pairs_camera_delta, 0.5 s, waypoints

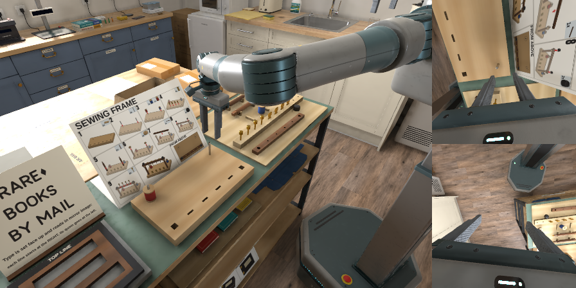R 736 -599 1148, 2 79 62, -85 34 -40, 128. L -18 -44 971, 1 79 61, -76 -39 52, 51. Base. Camera 679, -2 -79 -62

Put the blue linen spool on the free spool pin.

R: position x=+0 y=+0 z=+0 rotation rx=+0.0 ry=-0.1 rz=+0.1 | L: position x=+132 y=-90 z=+143 rotation rx=+0.2 ry=+0.2 rz=-0.2 | base forward=+0 left=+0 turn_left=+0.0
